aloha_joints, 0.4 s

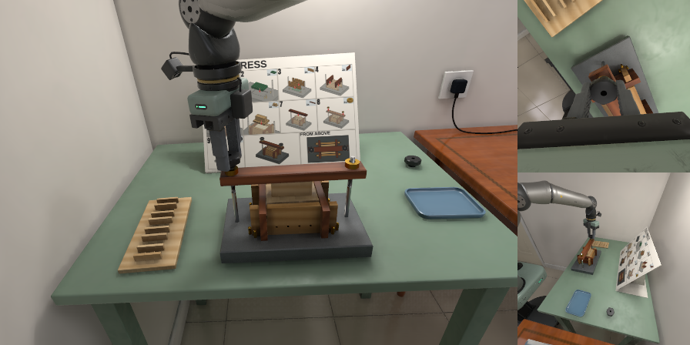R joints -35 32 22 74 -12 76 -10, 426 438 931, 0 -1 -100, 92 -39 1, 35. Torso joints 355. Base. Camera -19 381 1156, 87 2 -50, -1 -100 -6
[-0.612, 0.562, 0.381, 1.299, -0.215, 1.326, -0.174, 0.32, 0.355, 0.000, 0.000, 0.000]

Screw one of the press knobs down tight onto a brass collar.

[-0.658, 0.555, 0.305, 1.295, -0.170, 1.324, 0.162, 0.28, 0.355, 0.000, 0.000, 0.000]
